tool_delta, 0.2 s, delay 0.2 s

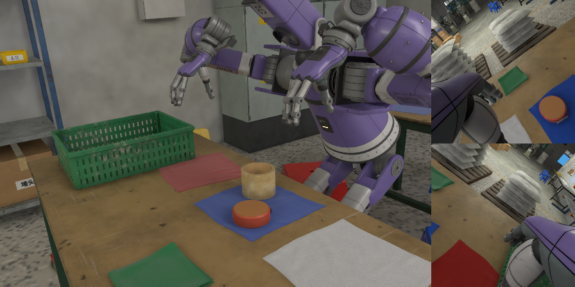R -79 238 1137, 0 100 0, -84 0 -55, 96, tips 15 -12 123, 21 106 124, 4 106 125, -13 107 122. L 181 208 771, 0 100 0, 87 0 50, 96, tips 15 12 123, 21 -106 124, 4 -106 125, -13 -107 122. Camera 471, -2 32 95, 100 7 0

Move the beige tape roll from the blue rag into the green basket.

R587486525500500483500 L469493521500500505500
